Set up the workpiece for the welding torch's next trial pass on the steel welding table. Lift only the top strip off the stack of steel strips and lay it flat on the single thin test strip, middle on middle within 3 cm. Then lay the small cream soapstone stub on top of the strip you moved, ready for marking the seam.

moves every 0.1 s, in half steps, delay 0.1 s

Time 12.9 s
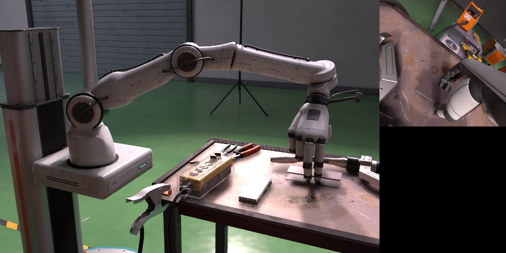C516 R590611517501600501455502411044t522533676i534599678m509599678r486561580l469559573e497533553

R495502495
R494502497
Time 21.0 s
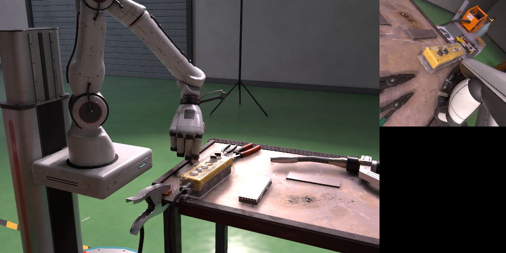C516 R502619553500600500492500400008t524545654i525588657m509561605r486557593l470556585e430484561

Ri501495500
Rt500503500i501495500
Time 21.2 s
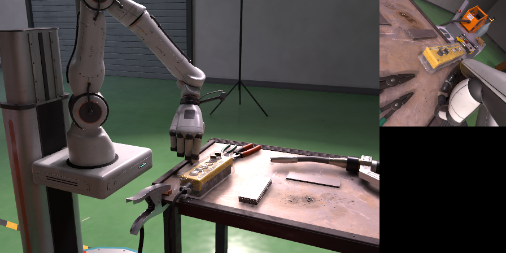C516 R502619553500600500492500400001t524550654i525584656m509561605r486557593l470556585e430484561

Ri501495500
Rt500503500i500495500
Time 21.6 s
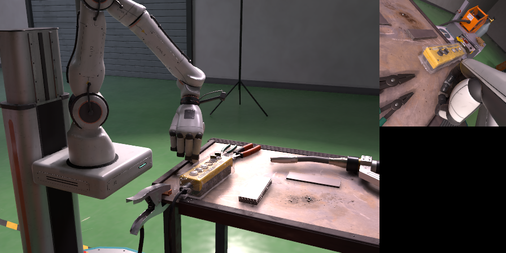C516 R502619553500600500492500400000t524551655i526580657m509561605r486557593l470556585e430484561

Rt501504497i501495496m500500495r500500496l501500496
Rt501506497i501494497
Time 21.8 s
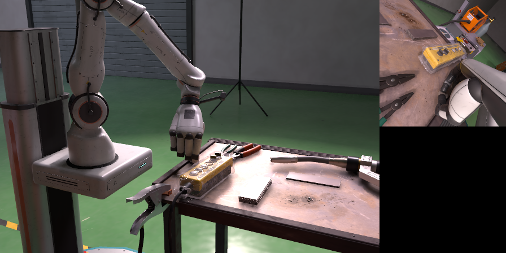C516 R502619553500600500492500400000t524551654i526579656m509562604r486557593l470556584e430484561

Rm500500495r500500496l501501496
Rt500506498m500500495r500500496l501501496
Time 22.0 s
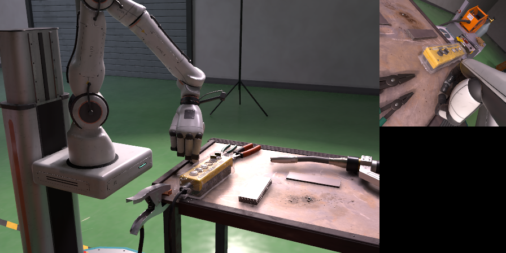C516 R502619553500600500492500400000t525552654i526578656m509561601r486557590l470556581e430484561

R500496500r500500496
R498488500i501494498m500500496r499501496l500501497
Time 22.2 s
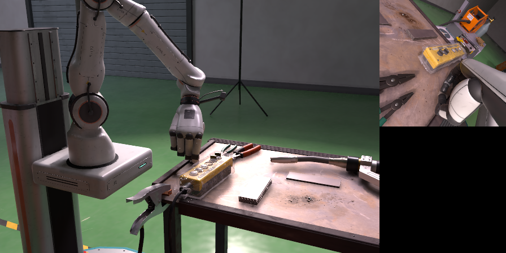C516 R502619553500600500492500400000t525552654i526578656m509562597r486557587l470557579e430484561

R498474500t501506497m500500496r499501496l500501497
R500460498
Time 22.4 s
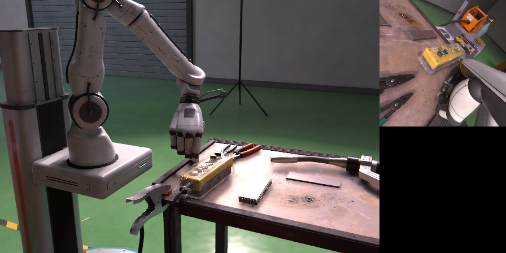C516 R502617553500600500492500400000t524552654i527578657m509562595r486558585l470557577e429484561

R500462498t501507497i501494497m500501496r500501496l500501497
hold
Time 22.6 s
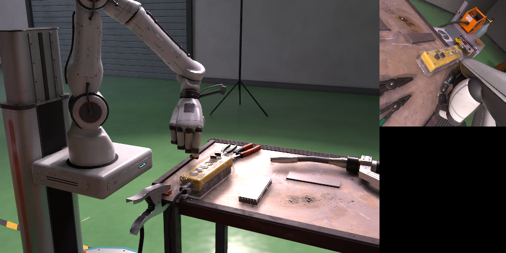C516 R502613553500600500492500400000t524552654i527578657m509562593r486558583l470558575e426483560

R498498500
Rm500501498r499502499l500501499
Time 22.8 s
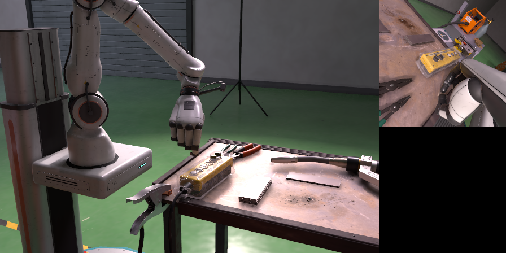C516 R502612553500600500492500400000t524552654i527578657m509563590r486558581l469559573e424483559

hold
R501488496
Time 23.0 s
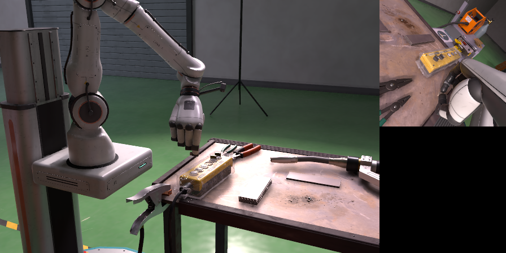C516 R502612553500600500492500400000t524552654i527578657m509563589r486559580l469559573e424483559

R507468495r500502499
R520446489
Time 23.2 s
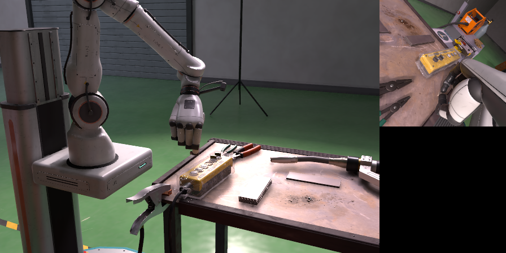C516 R503610553500600500492500400000t524552654i527578657m509564589r485560580l469560573e424483559

R542430480
R563438471
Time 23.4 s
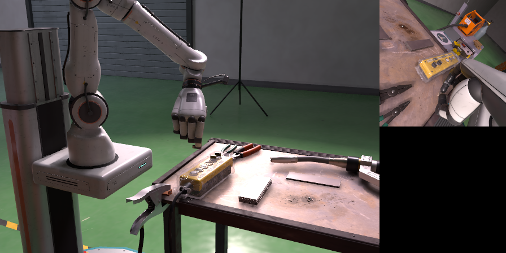C516 R506603552500600500492500400000t524552654i527578657m509564589r486561579l469560573e421483558

R581462464
R592484458
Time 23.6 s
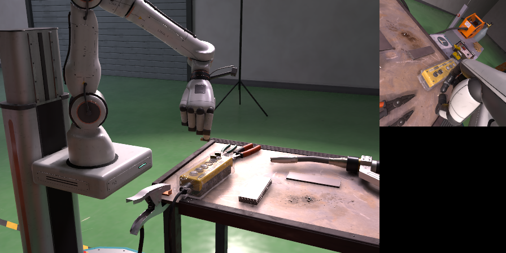C516 R513597548500600501492501400000t524552654i527578657m509564589r486561579l469560573e422483558

R596494456
R596498456
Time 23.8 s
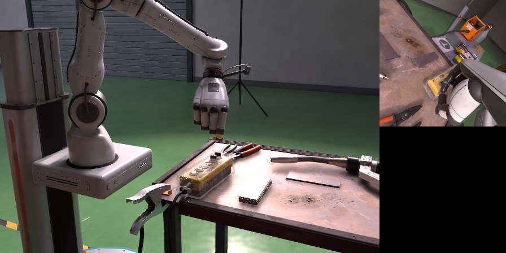C516 R524596544499600501492501400000t524552654i527578657m509564589r486561579l469560573e430484559

R594500458
R594500458
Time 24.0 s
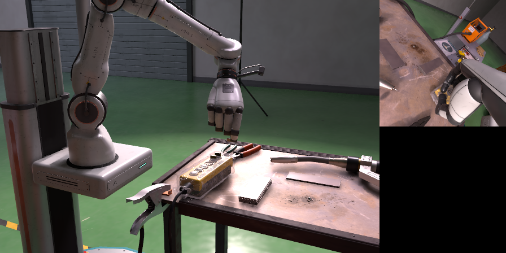C516 R534596539499600501492501400000t524552654i527578657m509564589r486561579l469560573e439485560

R594500456
R596500456
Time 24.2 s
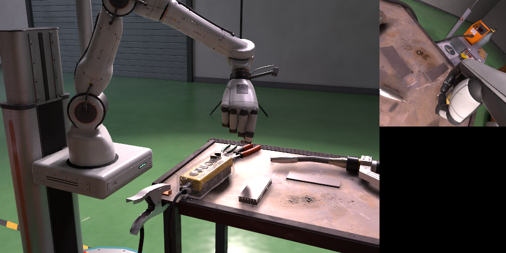C516 R544596535498600501492501400000t524552654i527578657m509564589r486561579l469560573e447488560

R594500458
R594500458
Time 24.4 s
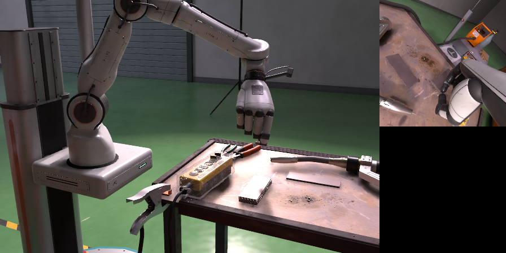C516 R555596530498600501492501400000t524552654i527578657m509564589r486561579l469560573e456492559

R594500456
R594506456
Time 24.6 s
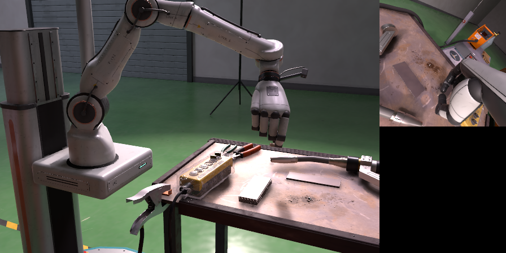C516 R565596526498600501491500400000t524552654i527578657m509564589r486561579l469560573e464496558

R592516458
R581538464
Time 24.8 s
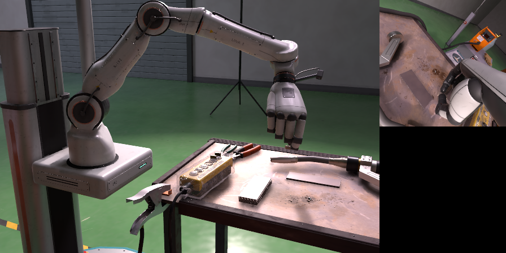C516 R576597521498600501491500400000t524552654i527578657m509564589r486561579l469560573e473502556

R563564471
R544574481
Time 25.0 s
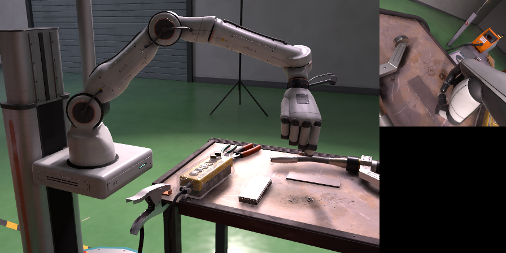C516 R584602518498600501491500400000t524552654i527578657m509564589r486561579l469560573e481510555

R524564488
R509540493
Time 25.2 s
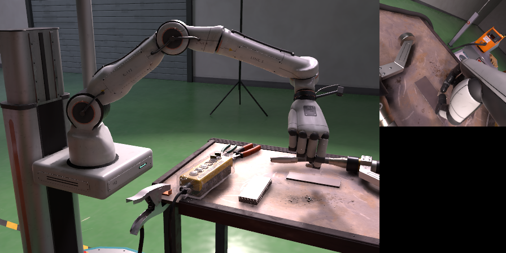C516 R588610516498600500492500400000t524552654i527578657m509564589r486561579l469560573e487516554

R500516498
R498502500
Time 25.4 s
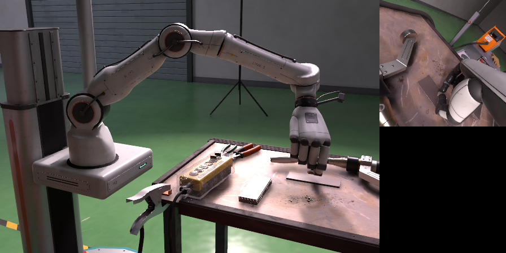C516 R589613516499600500492500400000t524552654i527578657m509564589r486561579l469560573e489519554

hold
R498500500500498498500
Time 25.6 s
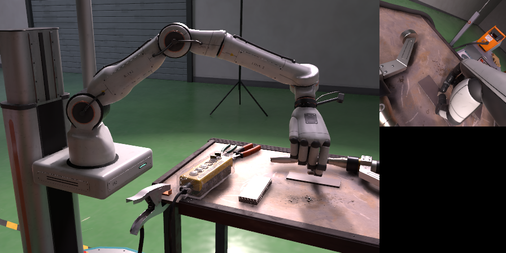C516 R589614516500600500492500400000t524552654i527578657m509564589r486561579l469560573e488519554

hold
hold
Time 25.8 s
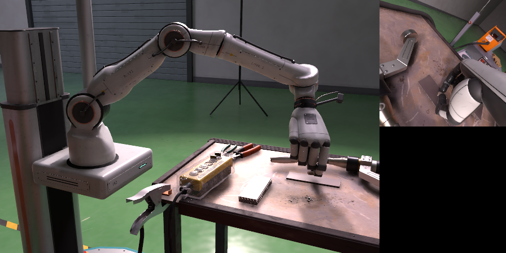C516 R589614516500600500493500400000t524552654i527578657m509564589r486561579l469560573e488518554

R498496500
Rt502507497
hold
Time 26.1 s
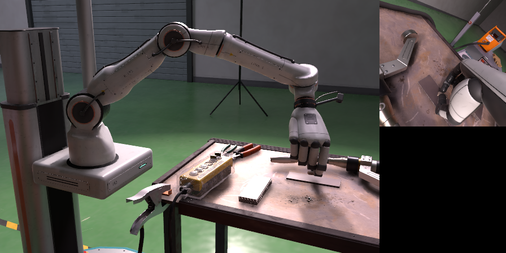C516 R589614516500600500493500400000t524552654i527578657m509564589r486561579l469560573e488518554

hold
R498496500
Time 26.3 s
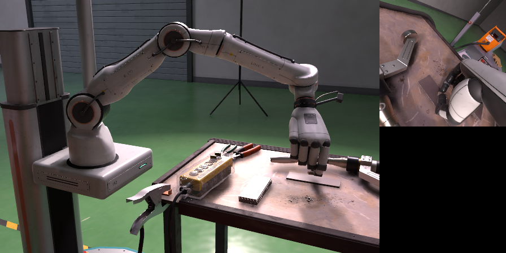C516 R589614516500600500493500400000t524552655i527578657m509564589r486561579l469560573e488518554

hold
hold
